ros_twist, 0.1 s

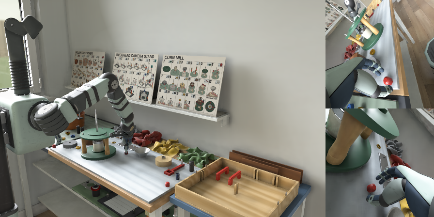R 547 -53 40, 0 0 -100, 64 77 0, 40, tips 13 13 105, 20 66 105, 5 65 105, -9 34 55. L 317 353 41, 0 0 -100, -58 81 0, 37, tips 13 -14 105, 20 -64 105, 5 -64 105, -8 -34 55. Base. Camera -375 -1211 657, 70 66 -25, 68 -73 -1

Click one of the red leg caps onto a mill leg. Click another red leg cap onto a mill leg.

right_twist: {linear: {x: -0.004, y: 0.000, z: -0.030}, angular: {x: 0.00, y: 0.00, z: 0.00}}
right_gripper: {position: 0.035}
right_thumb: {thumb_x: -0.004, thumb_y: -0.018, thumb_z: 0.000}
right_index: {index_x: 0.000, index_y: 0.000, index_z: 0.000}
right_middle: {middle_x: 0.000, middle_y: 0.000, middle_z: 0.000}
right_ring: {ring_x: 0.010, ring_y: 0.000, ring_z: 0.001}
left_twist: {linear: {x: 0.001, y: -0.001, z: -0.031}, angular: {x: 0.00, y: 0.00, z: 0.00}}
left_gripper: {position: 0.036}
left_thumb: {thumb_x: -0.004, thumb_y: 0.045, thumb_z: 0.009}
left_index: {index_x: 0.000, index_y: -0.022, index_z: 0.004}
left_middle: {middle_x: 0.000, middle_y: -0.020, middle_z: 0.005}
left_ring: {ring_x: 0.000, ring_y: 0.000, ring_z: 0.009}
cmd_vel: {linear: {x: 0.000, y: 0.000}, angular: {z: 0.00}}
